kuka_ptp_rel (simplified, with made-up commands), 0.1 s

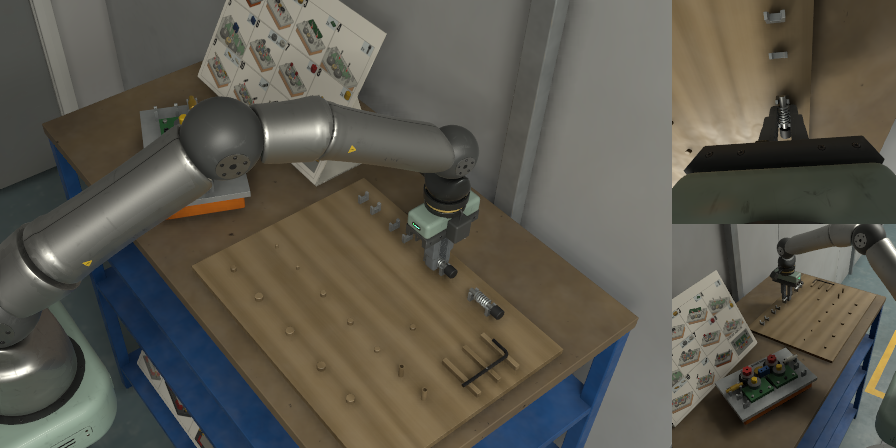R joints 24 51 12 69 -11 62 -102, 660 -193 31, 0 0 -100, 100 1 0, 15. Torso joints 511. Base. Camera -40 -836 1040, 43 56 -71, 80 -60 0

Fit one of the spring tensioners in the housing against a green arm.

PTP_REL {A1 -0.07, A2 -0.89, A3 0.07, A4 -0.19, A5 0.17, A6 1.07, A7 0.27}
GRIP(6.6)
